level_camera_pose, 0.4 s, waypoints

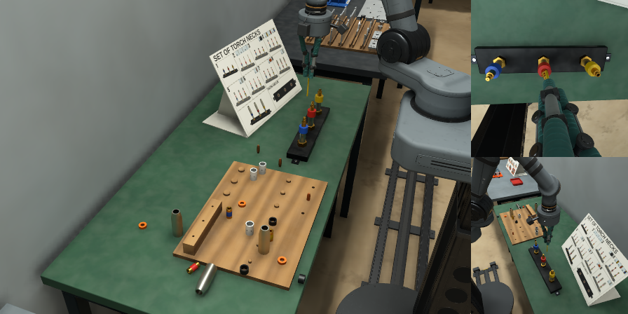R 238 668 1410, -1 100 -1, -37 1 93, 7. Base. Camera 892, 0 58 82, 100 0 0
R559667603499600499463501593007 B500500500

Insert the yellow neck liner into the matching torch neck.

R574670626500600500463500593000
